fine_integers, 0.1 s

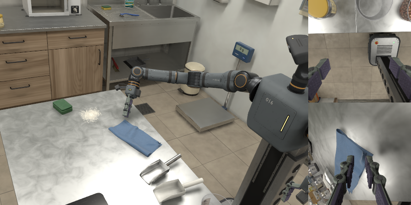R 517 -545 43, 48 52 -71, -58 -42 -70, 22. L 402 336 239, 0 0 -100, 0 -100 0, 106. Camera 1118 483 900, -50 -67 -54, -84 52 14
51738,-54465,4349,-21454,10207,-2886,2159,40152,33580,23874,-31404,-1,31,10600

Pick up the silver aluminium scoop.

51757,-54408,7455,-22010,10482,-2673,4275,40165,33595,23867,-31411,-1,13,10600
